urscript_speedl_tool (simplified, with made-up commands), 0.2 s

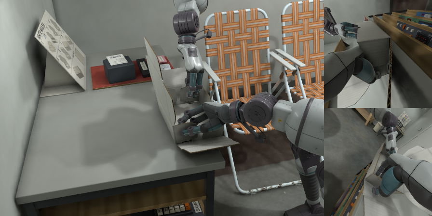R 73 611 1174, -17 98 -2, 18 1 -98, 44, tips 21 26 154, 30 90 155, 6 90 154. L 37 622 916, -89 41 -18, 20 0 -98, 0, tips 20 -49 152, 27 -66 154, 4 -66 154. Base. Camera 1470, -3 50 86, 100 6 0

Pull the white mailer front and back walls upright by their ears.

right: speedl(in_tool([-0.014, -0.007, -0.108, 0.00, 0.00, 0.00]), a=5)
right: rq_move(161)
right: set_thumb([0.000, 0.000, 0.000])
right: set_index([0.000, 0.000, 0.000])
right: set_middle([0.000, 0.000, 0.000])
left: speedl(in_tool([0.000, 0.000, 0.000, 0.00, 0.00, 0.00]), a=5)
left: rq_move(255)
left: set_thumb([-0.006, 0.005, 0.005])
left: set_index([0.000, 0.000, 0.000])
left: set_middle([-0.001, 0.000, 0.005])
set_base([0.000, 0.000, 0.00])
